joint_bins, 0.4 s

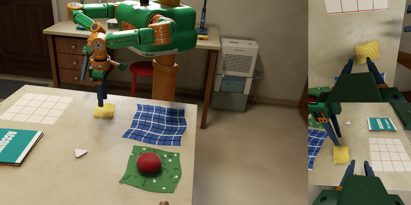R joints 92 21 -103 123 -140 59 -105, 377 71 97, 50 50 -71, 70 -71 -2, 28. L joints 105 52 -112 90 104 -80 -8, 387 229 73, -4 -7 -100, -67 -73 8, 42. Torso joints 722. Camera 796 1087 583, -53 -70 -48, -81 58 5

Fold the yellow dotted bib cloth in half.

128 129 128 128 128 128 128 91 123 144 110 142 107 152 127 135 128
